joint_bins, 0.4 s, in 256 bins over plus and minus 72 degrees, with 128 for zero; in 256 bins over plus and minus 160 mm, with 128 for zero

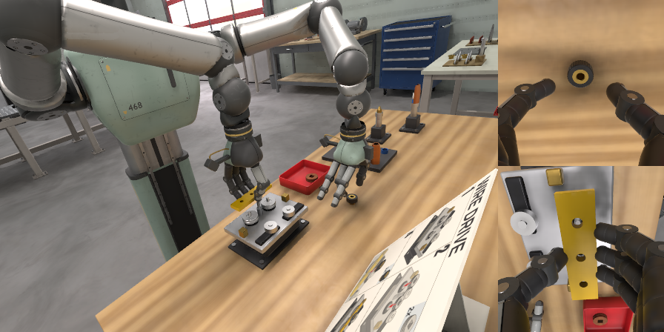R joints 113 -2 -111 103 -64 17 6, 423 72 137, 0 0 -100, -99 -16 0, 24, tips 0 -21 145, 23 20 146, 0 20 146, -23 20 146. L joints 105 52 -124 101 -67 5 47, 514 336 56, -1 0 -100, 0 100 0, 48, tips 0 34 145, 23 -101 131, 0 -32 146, -23 -102 129. Torso joints 765. Base. Camera 897 -206 497, -76 46 -46, 58 79 -17

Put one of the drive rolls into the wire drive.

126 123 127 124 129 127 128 18 128 128 128 128 128 128 128 128 128 128 128 128 127 128 128 128 129 128 128 99 128 128 128 128 128 128 128 128 128 128 128 128 128 128 128 128
